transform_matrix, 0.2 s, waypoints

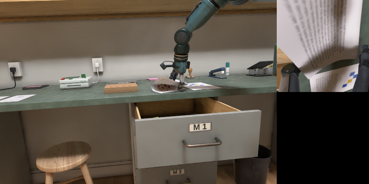R 555 285 206, 30 2 -95, 95 9 30, 74, tips 0 -17 121, 10 72 119, -10 72 119. Camera -228 532 336, 98 -8 -18, -9 -99 -5
matrix: -0.094 0.950 0.298 0.555 0.996 0.092 0.023 0.285 -0.005 0.299 -0.954 0.206; gripper: 0.074; thumb: 0.000 -0.017 0.121; index: 0.010 0.072 0.119; middle: -0.010 0.072 0.119

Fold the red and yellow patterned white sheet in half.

matrix: -0.133 0.963 0.236 0.562 0.991 0.129 0.033 0.287 0.001 0.238 -0.971 0.205; gripper: 0.075; thumb: 0.000 -0.017 0.122; index: 0.010 0.071 0.119; middle: -0.010 0.071 0.119
